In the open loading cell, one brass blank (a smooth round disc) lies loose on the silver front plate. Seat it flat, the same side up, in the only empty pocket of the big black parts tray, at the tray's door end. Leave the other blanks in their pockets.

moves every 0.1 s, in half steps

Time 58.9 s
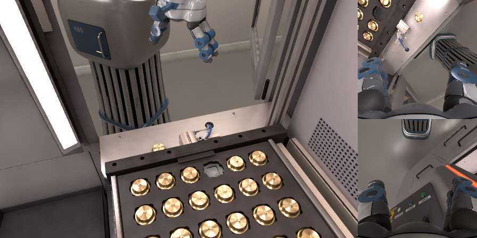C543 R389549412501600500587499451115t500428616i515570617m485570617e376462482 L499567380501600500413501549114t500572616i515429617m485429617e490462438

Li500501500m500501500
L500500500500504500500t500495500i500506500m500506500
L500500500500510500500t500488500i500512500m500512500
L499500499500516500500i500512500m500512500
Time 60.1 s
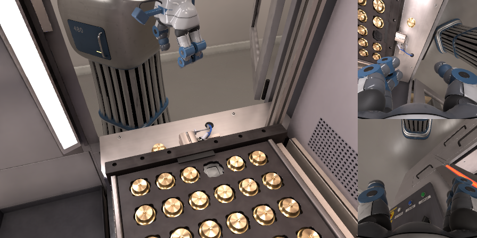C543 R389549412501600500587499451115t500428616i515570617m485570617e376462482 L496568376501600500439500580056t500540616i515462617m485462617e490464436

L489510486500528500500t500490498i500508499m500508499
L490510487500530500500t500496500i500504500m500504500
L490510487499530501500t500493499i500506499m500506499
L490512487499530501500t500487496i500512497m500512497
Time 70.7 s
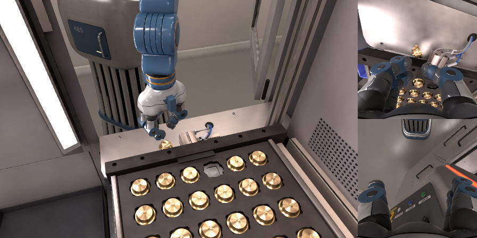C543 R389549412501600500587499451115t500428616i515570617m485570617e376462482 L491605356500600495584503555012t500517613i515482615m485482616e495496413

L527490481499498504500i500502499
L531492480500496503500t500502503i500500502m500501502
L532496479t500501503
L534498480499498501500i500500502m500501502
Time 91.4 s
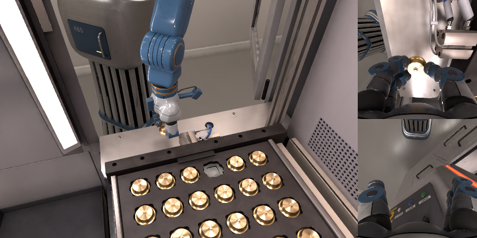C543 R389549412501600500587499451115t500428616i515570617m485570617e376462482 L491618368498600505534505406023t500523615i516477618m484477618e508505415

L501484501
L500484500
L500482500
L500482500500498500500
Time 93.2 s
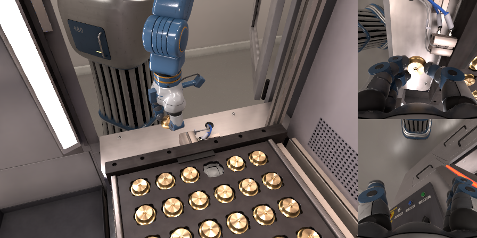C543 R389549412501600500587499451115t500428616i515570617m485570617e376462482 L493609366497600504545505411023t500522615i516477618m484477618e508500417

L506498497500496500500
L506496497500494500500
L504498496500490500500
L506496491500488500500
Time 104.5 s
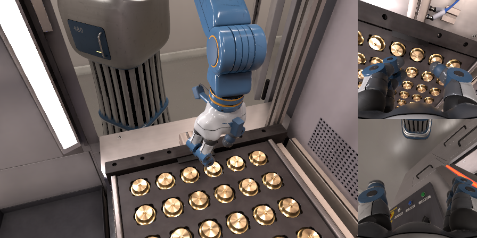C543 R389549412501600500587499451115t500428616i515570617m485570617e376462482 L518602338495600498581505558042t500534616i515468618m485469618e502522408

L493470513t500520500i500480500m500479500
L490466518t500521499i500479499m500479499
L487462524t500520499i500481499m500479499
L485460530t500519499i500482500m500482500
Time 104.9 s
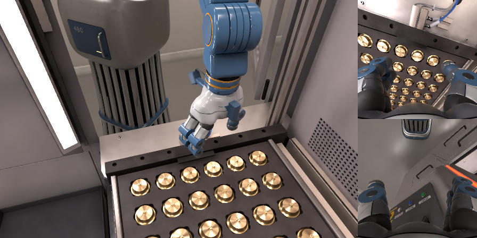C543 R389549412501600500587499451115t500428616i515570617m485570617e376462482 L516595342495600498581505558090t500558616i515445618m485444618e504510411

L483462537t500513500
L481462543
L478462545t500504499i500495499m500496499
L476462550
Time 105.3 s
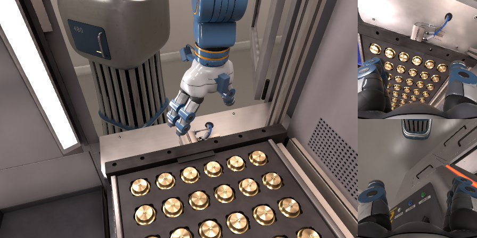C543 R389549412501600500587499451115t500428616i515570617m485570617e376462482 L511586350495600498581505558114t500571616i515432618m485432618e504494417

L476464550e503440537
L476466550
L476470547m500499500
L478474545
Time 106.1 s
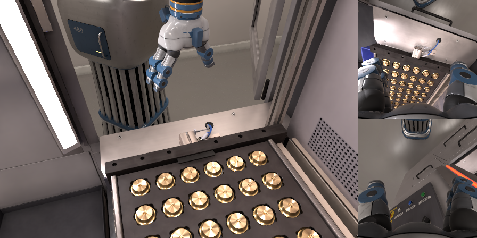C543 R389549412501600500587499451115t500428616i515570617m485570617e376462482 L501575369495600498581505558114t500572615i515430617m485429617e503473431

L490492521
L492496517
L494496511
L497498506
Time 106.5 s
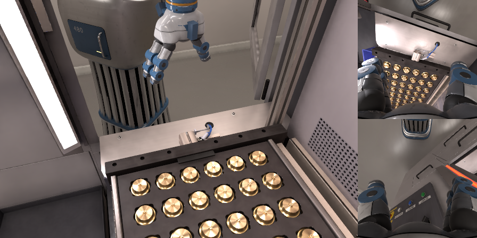C543 R389549412501600500587499451115t500428616i515570617m485570617e376462482 L499574373495600498581505558114t500572615i515430617m485429617e502471434

hold
hold
hold
hold
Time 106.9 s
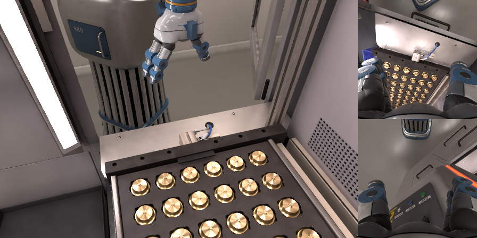C543 R389549412501600500587499451115t500428616i515570617m485570617e376462482 L499574374495600498581505558114t500572615i515430617m485429617e502471434

hold
hold
hold
hold
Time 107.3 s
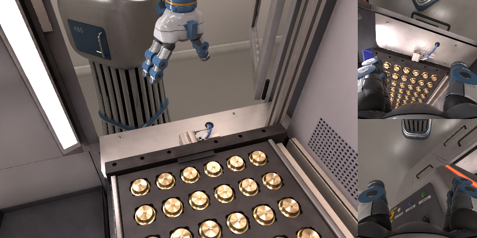C543 R389549412501600500587499451115t500428616i515570617m485570617e376462482 L499574374495600498581505558114t500572615i515430617m485429617e502471434

done
